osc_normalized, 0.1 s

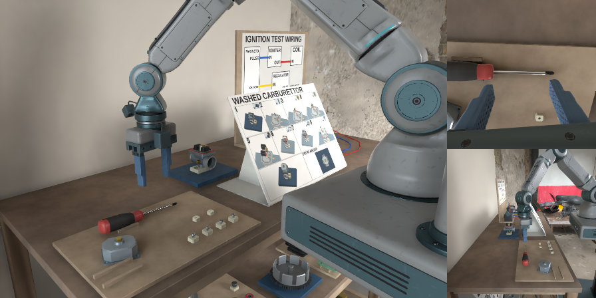R 495 303 102, 0 0 -100, 27 -96 0, 64. Base. Camera -223 633 407, 77 -57 -30, -60 -80 0

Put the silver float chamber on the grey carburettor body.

[-0.101, 0.111, -0.017, -0.001, -0.003, 0.208, -0.17, 0.000, 0.000, 0.000]
